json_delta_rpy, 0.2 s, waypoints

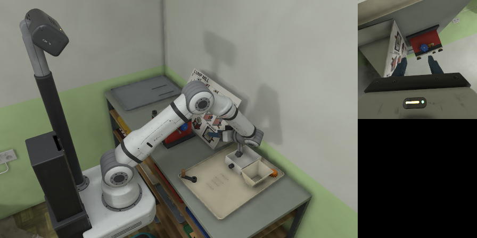R 581 61 142, -22 88 -43, -95 -11 28, 57. Base. Camera -123 -750 1018, 42 68 -60, 85 -52 0

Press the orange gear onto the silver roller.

{"arm": {"position": {"x": 20.8, "y": -34.8, "z": -2.6}, "rotation": {"roll": -6.7, "pitch": -14.4, "yaw": 11.9}}}
